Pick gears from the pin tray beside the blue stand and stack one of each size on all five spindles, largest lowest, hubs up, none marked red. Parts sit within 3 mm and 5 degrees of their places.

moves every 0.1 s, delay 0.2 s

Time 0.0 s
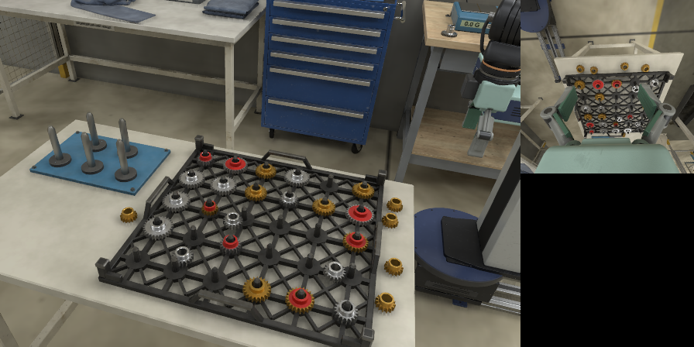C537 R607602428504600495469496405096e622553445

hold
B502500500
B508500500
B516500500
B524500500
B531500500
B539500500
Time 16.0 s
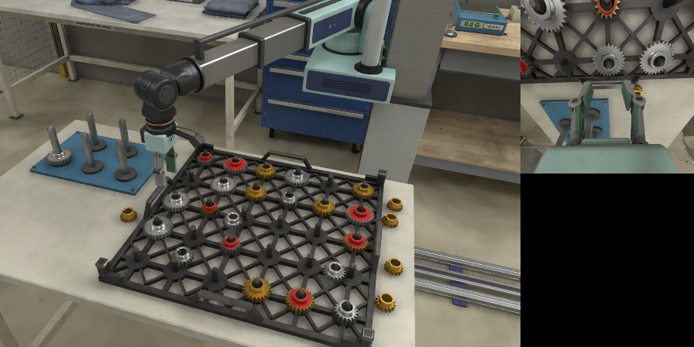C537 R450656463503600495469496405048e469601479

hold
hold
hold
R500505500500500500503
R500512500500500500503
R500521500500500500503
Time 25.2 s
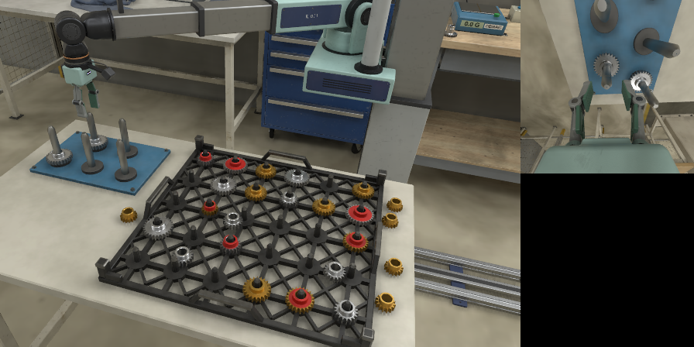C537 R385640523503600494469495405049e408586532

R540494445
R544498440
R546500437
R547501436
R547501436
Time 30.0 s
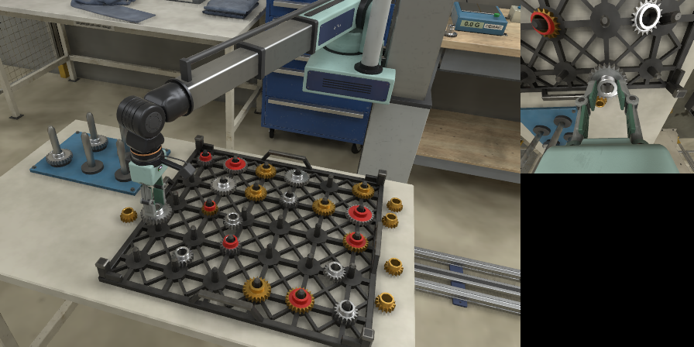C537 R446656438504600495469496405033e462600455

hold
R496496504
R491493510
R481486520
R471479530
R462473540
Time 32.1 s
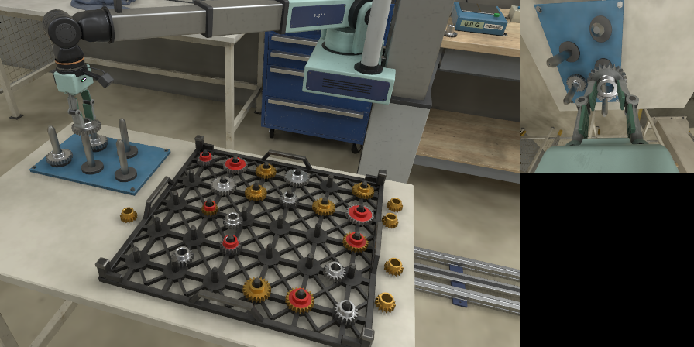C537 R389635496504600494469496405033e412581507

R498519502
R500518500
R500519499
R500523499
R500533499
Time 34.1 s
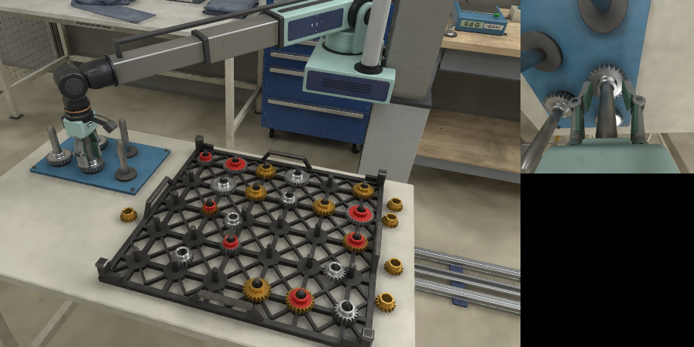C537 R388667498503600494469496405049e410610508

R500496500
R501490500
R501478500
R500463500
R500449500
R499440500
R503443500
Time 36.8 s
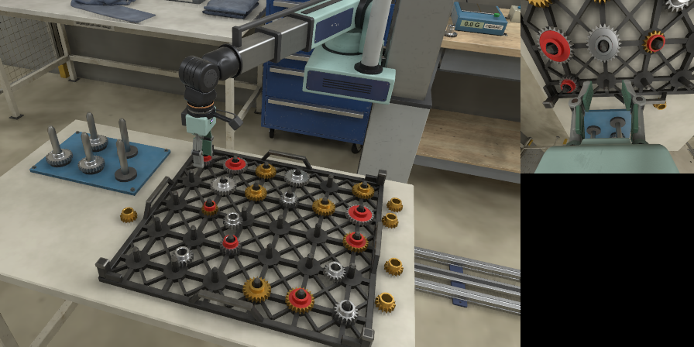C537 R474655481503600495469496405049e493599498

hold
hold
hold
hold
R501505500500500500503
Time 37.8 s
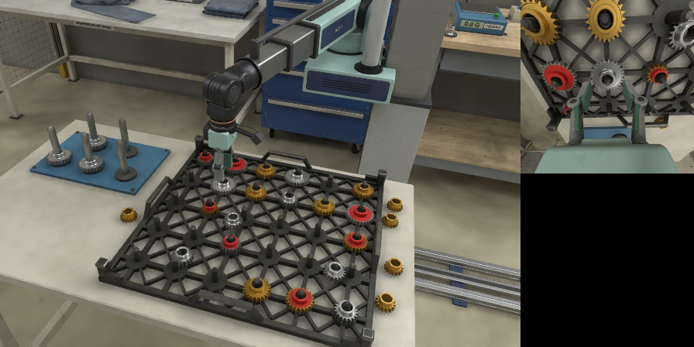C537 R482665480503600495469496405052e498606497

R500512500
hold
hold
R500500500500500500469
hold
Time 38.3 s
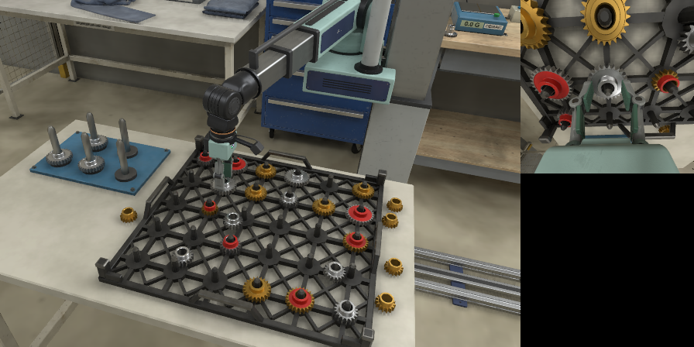C537 R482669480503600494469496405044e498611497

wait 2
R500499501
R500494501
R501487501
R500476500
R500467500
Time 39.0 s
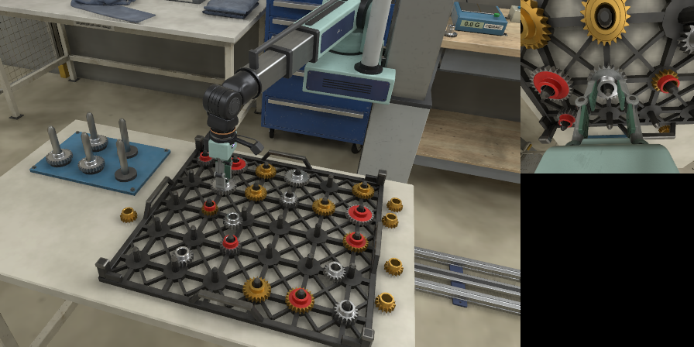C537 R482668480503600494469496405033e498610497

R500466500
R500472500
R501483500
R500491500
hold
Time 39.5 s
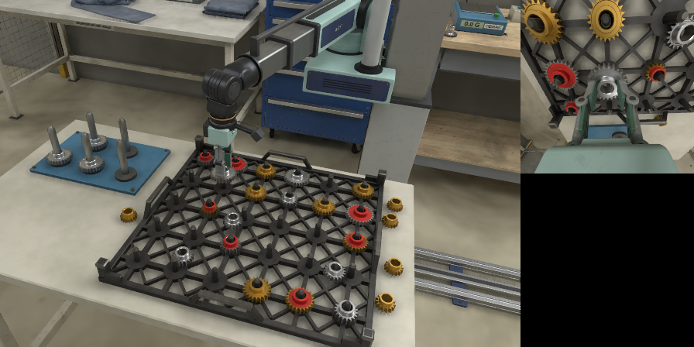C537 R482657480503600494469496405033e498600497

R500498500
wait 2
R495497503
R488494507
R474489514
R462484521
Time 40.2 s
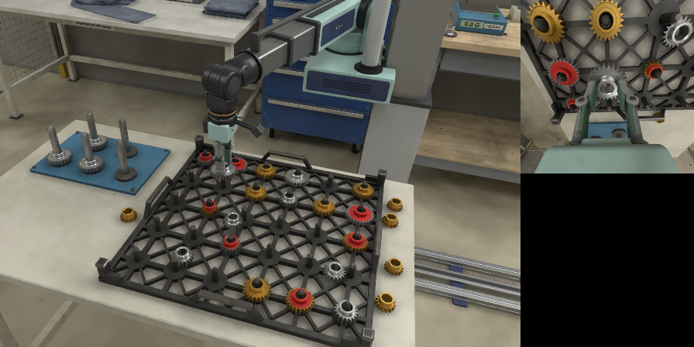C537 R481656480503600495469496405033e497599498

R450478527
R442475531
R438473533
R436473533
R436472533
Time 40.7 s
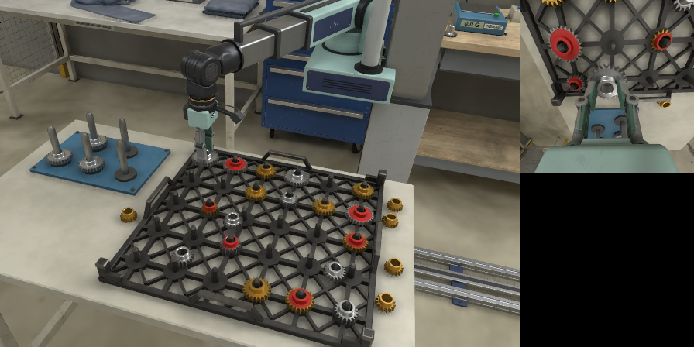C537 R465649489504600494469496405033e481593506

R435472533
R434473533
R434473534
R433476535
R433479535
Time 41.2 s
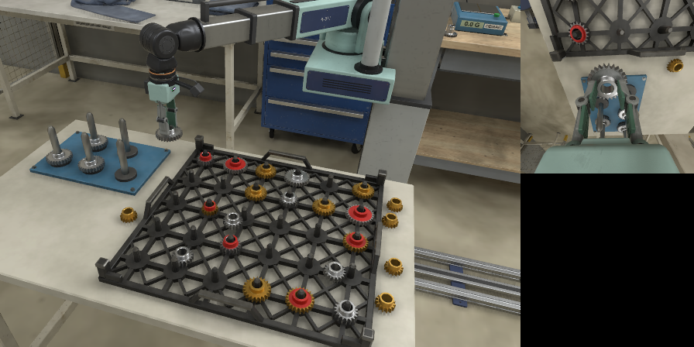C537 R439639502504600494469496405033e458584516

R435487534
R440497531
R453509524
R468518517
R483521509
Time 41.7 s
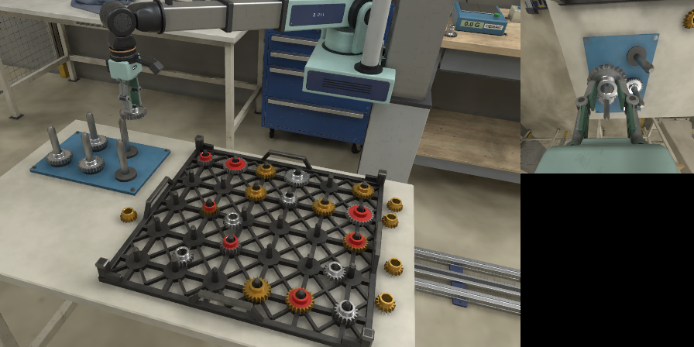C537 R412634516504600494469496405033e435580526

R493520505
R498519501
R500519500
R501520500
R501523500
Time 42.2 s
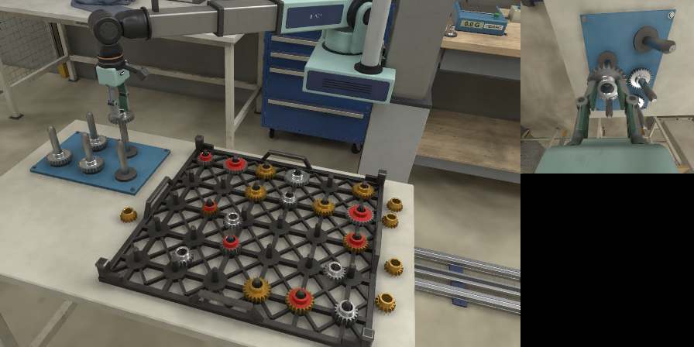C537 R408642518503600494469496405034e431588528

R500533500
R500544500
R500549501
R500548501
R501537501
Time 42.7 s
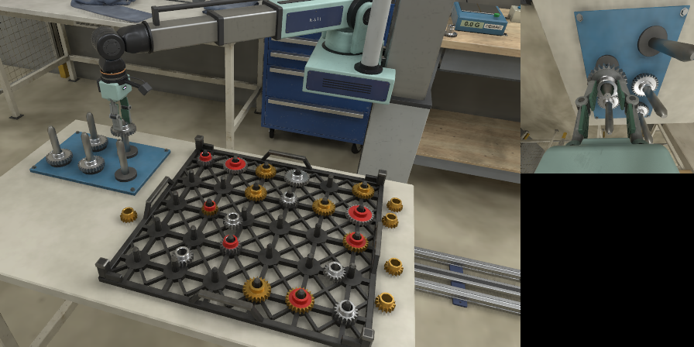C537 R408656518504600495469496405034e431600528

R501526501
R501514501
hold
hold
hold
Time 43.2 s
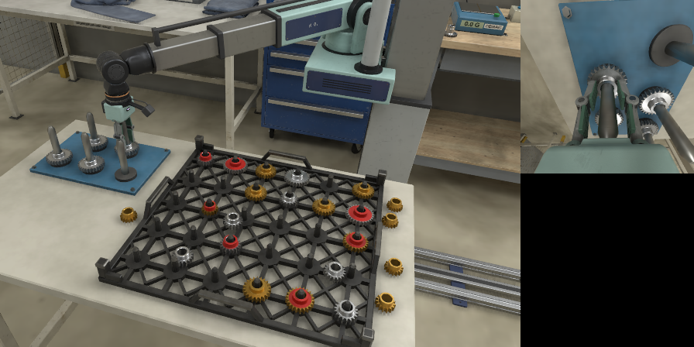C537 R408667518503600494469496405034e431609528

R500499500
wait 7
R500500500500500500515
hold
hold
hold
R500499500
R501494500
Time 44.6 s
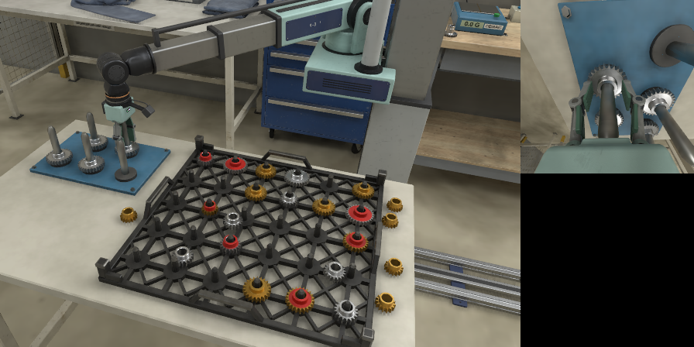C537 R408667518503600494469496405049e431609528

R501486500
R501471500
R500457500
R500445501
R500440501
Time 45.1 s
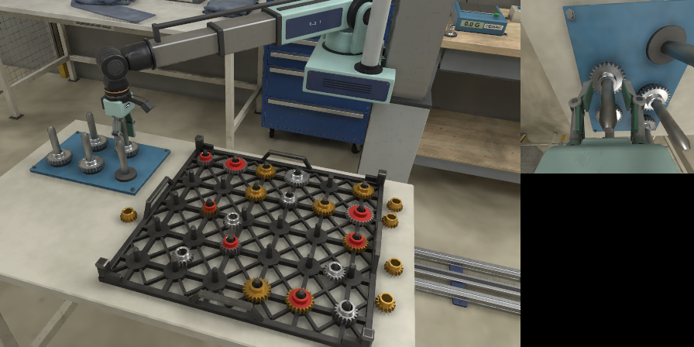C537 R408660518503600494469496405049e431603528

R504447500
R511457498
R526471494
R541482490
R557493487
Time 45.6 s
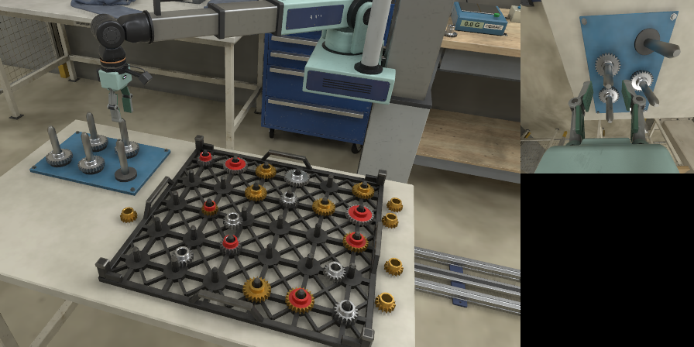C537 R411640518503600494469496405049e434586528

R566500486
R571506485
R573509484
R573512484
R573514484
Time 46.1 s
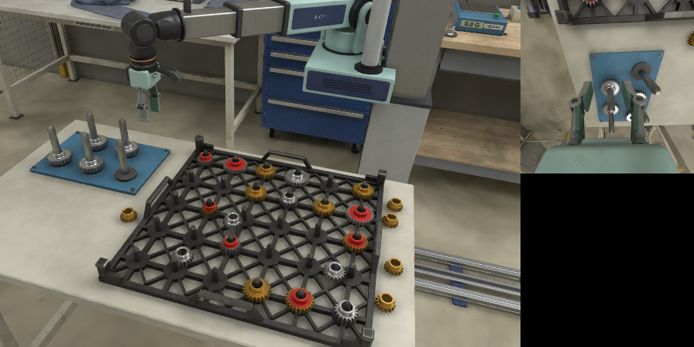C537 R435639512503600494469496405049e457586524

R573514485500500499500
R573514485
R572513485
R571513485
R571514485
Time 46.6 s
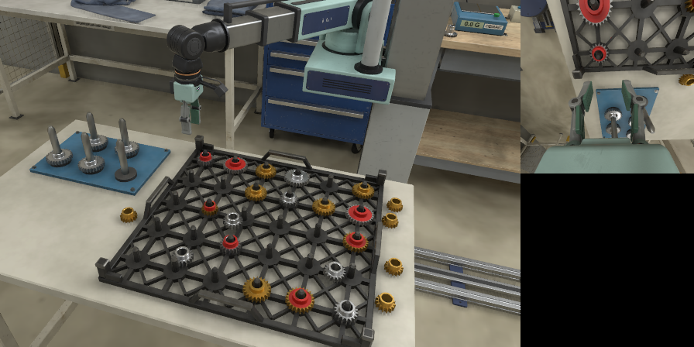C537 R467645505503600495469496405049e484590520

R571515484
R572515484
R572515484
R572514484
R573514484
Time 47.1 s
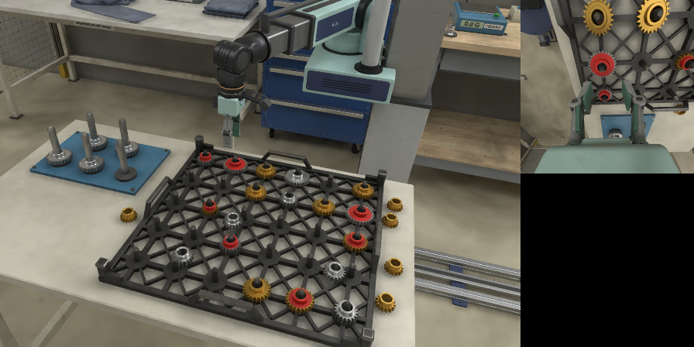C537 R495651499503600495469496405049e509595517

R573513484
R571513485
R566512486
R558511488
R545508491
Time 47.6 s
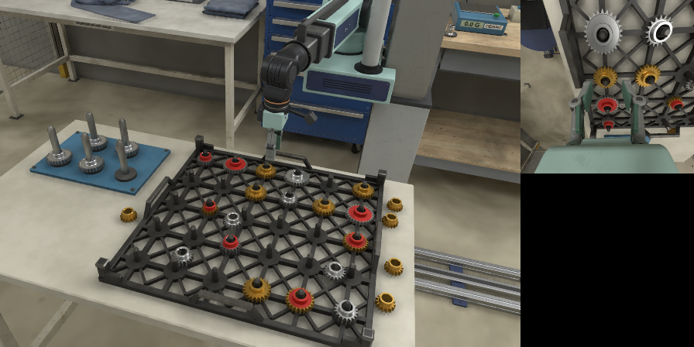C537 R523656493503600495469496405049e533600513

R531505494
R517503496
R508501498
hold
hold
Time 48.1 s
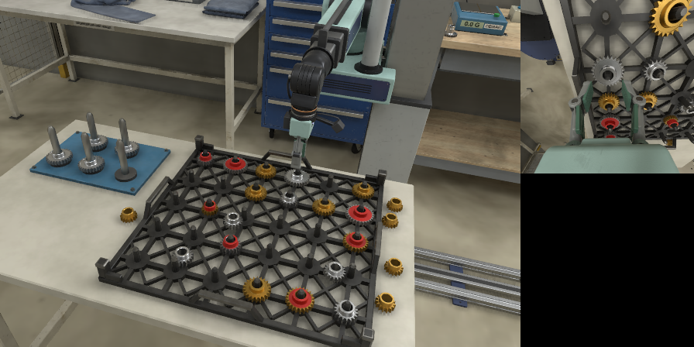C537 R533658491503600495469496405049e543601511

hold
R500501500500500500503
R500506500500500500503
R500512500500500500503
R500521499500500500496
R500526500
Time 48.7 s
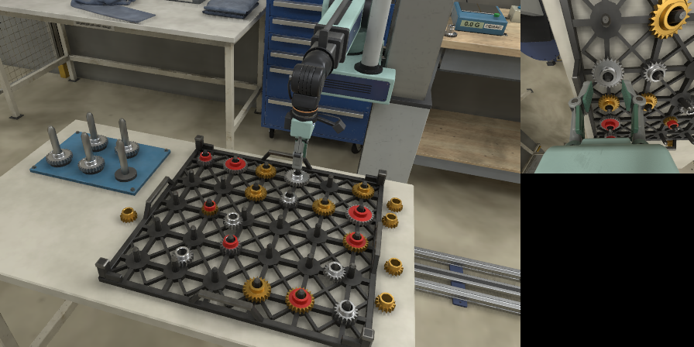C537 R533660491504600494469496405052e543602511

R500525500
R500520500
hold
hold
R500502500
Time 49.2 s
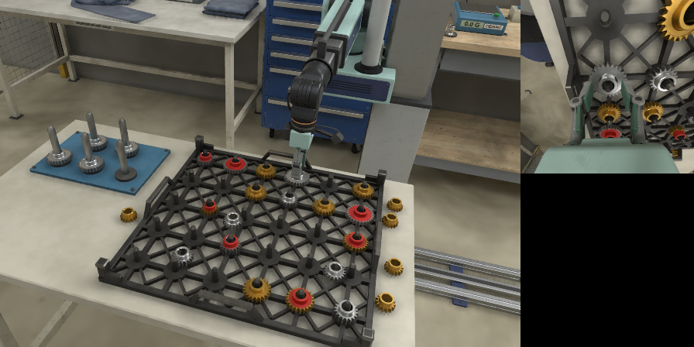C537 R533668491504600495469496405047e543609511

R500501500500500500469
hold
hold
hold
R500499500
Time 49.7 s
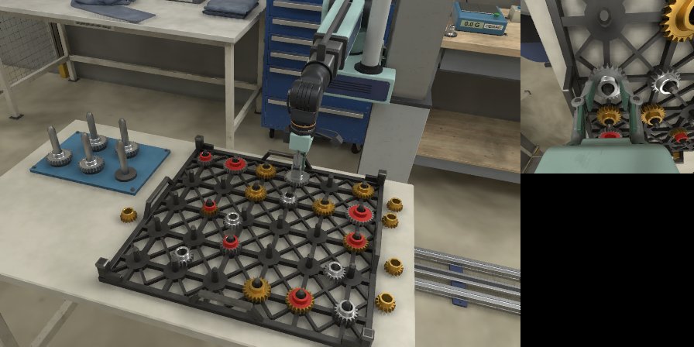C537 R533669491504600494469496405033e543610511

R500495501
R500488501
R500476500
R501467500
R501466499
R501472500
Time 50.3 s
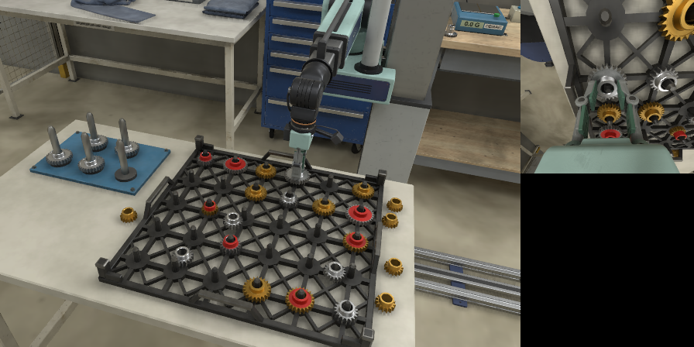C537 R533663491504600494469496405033e543605511

R500482500
hold
hold
hold
hold
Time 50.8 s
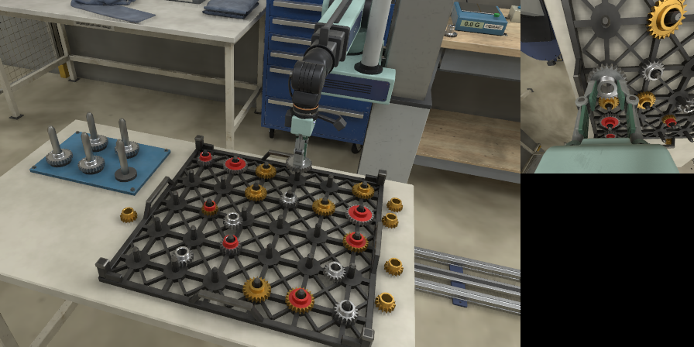C537 R533656491504600494469496405033e543600511

R494498500
R486496500
R471493500
R456489500
R442486501
R433484501
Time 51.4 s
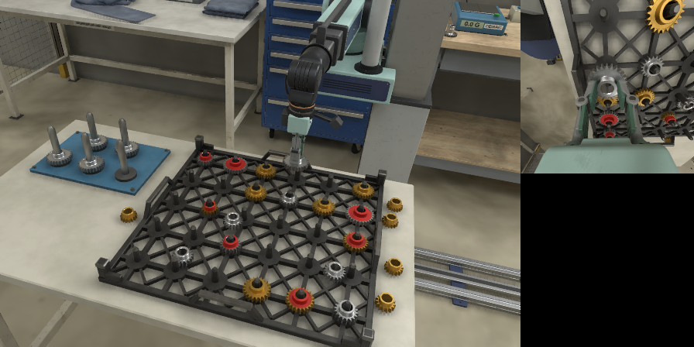C537 R528655491504600494469496405033e537598511

R427482501
R424482501
R423481500
R424481500
R424481499
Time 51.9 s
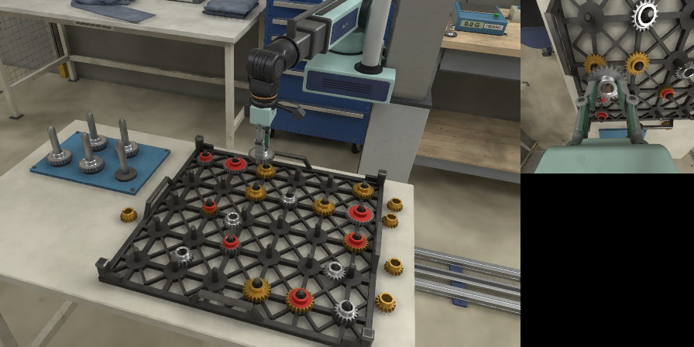C537 R498648491504600494469496405033e513593509

R424482500
R424482500
R425482500
R425481500
R425481500
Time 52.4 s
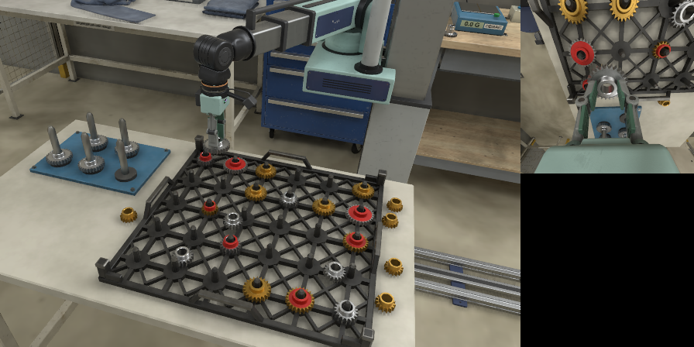C537 R468641490504600494469496405033e486587507

R425481500
R425481500
R424483500
R424486500
R428493501
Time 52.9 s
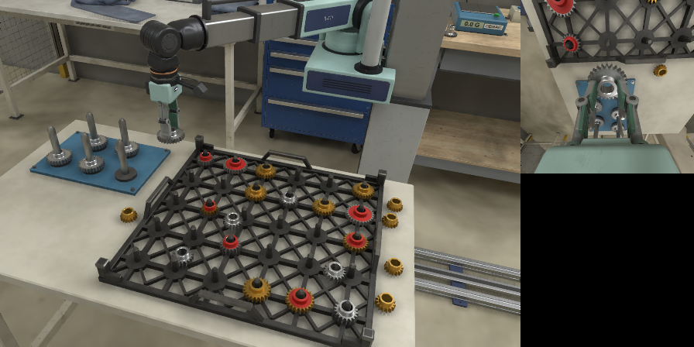C537 R442635490504600494469496405033e459581504

R435501501
R451511501
R468519500
R484521501
R493520501
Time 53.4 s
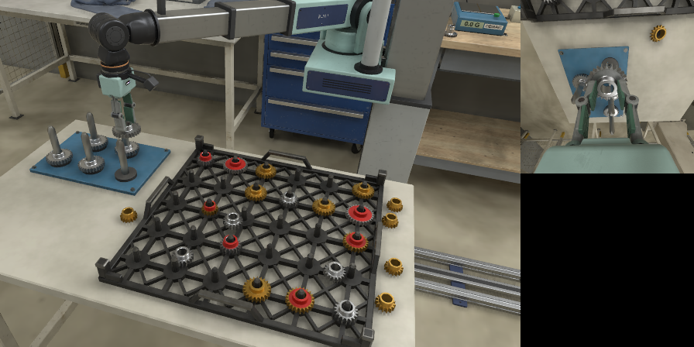C537 R415636490504600495469496405033e436582503

R498519500
R500519499
R500520499
R501524500
R500534500
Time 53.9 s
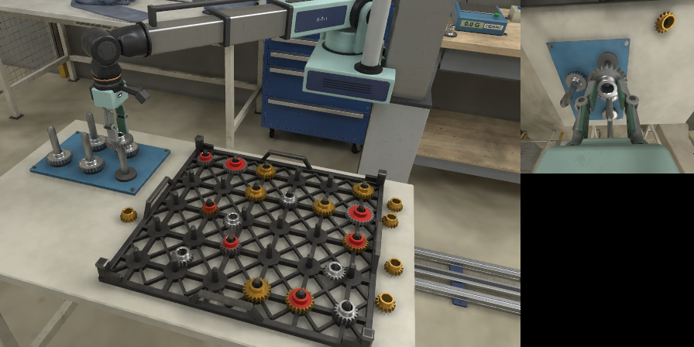C537 R413644490504600494469496405033e435589503

R500543500
R500548500
R501547500
R501536500
R501525501
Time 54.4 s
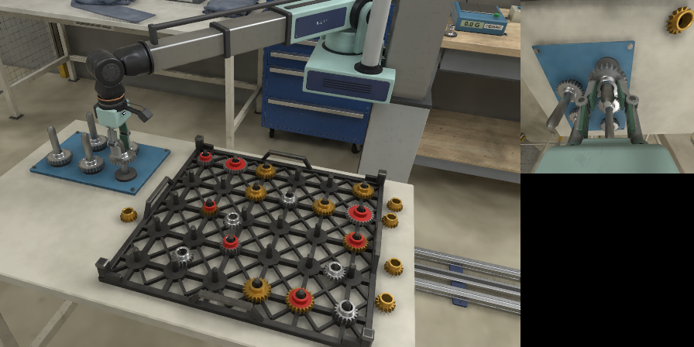C537 R413660490504600495469496405033e435604503

hold
R500506501
hold
hold
R500499500
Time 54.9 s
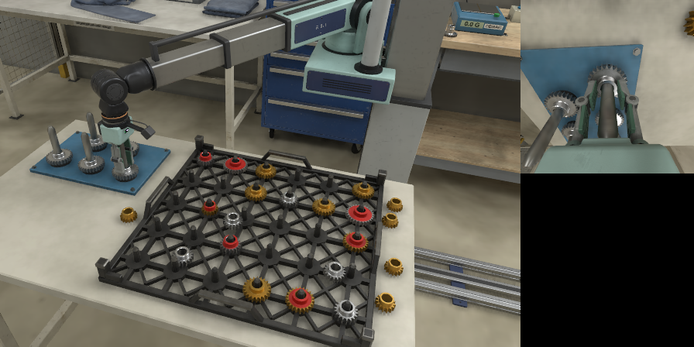C537 R413667490504600494469496405033e435609503

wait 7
R500500500500500500515
hold
hold
hold
hold
hold
R500499500
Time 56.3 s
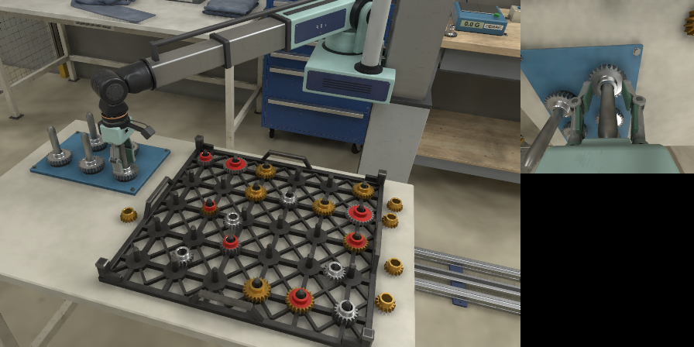C537 R413667490504600494469496405049e435609503

R500495500
R500487500
R501472500
R501458500
R500446500
R500441500
R504446499
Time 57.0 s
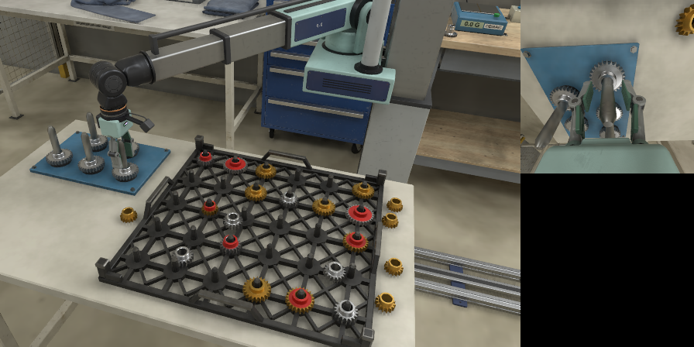C537 R414658490504600494469496405049e435599503

R511456498
R527470495
R543482493
R558493490
R567502488
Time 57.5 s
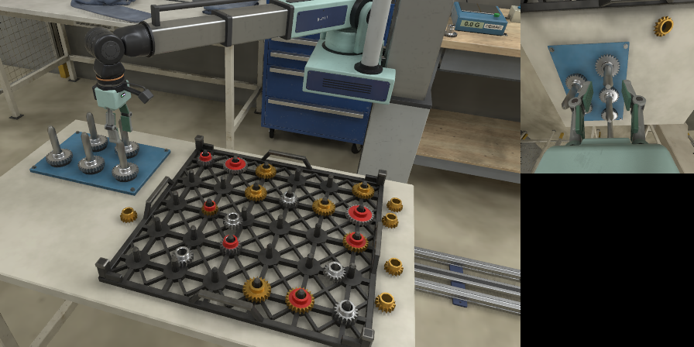C537 R420639489504600494469496405049e441585502

R571510486
R571515486
R571518486
R571520486
R571520486
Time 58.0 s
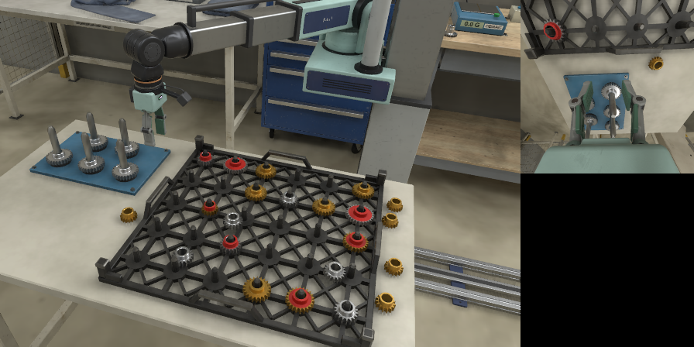C537 R447642484503600495469496405049e466588499

R571520487
R571520487
R571520487
R571520487
R570520487
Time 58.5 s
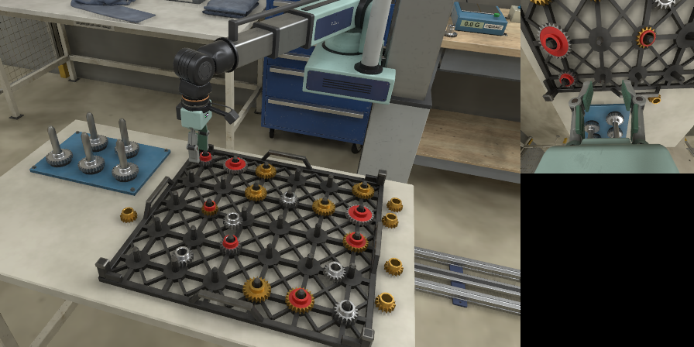C537 R472649479503600495469496405049e492595496

R566519488
R558517490
R544513492
R531509495
R517505497
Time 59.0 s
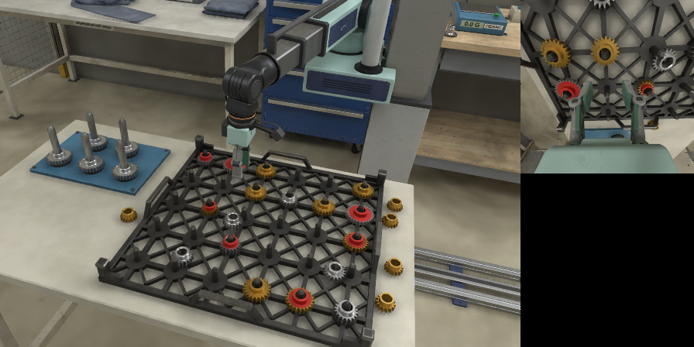C537 R498657474503600495469496405049e514601493

R508502499
hold
hold
hold
R500506499500500500496
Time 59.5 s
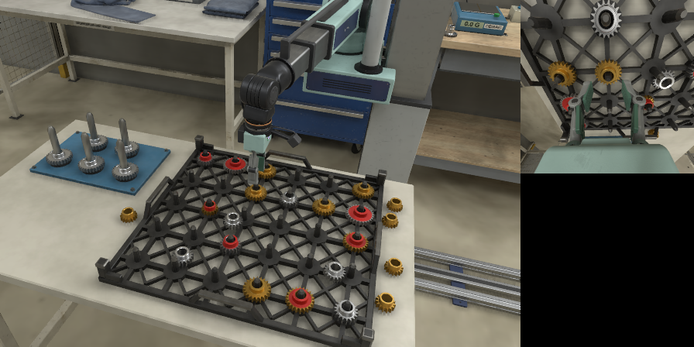C537 R504658473504600494469496405049e517602493

R500512499
R500521499
R500527499
R500526500
R500520500
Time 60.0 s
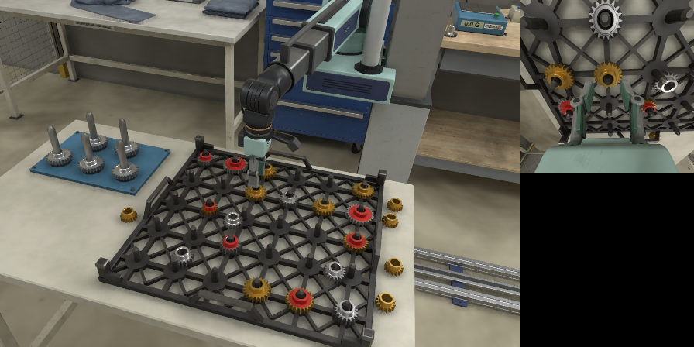C537 R504665473504600495469496405045e517606492

R500512500
hold
hold
R500500500500500500471
hold
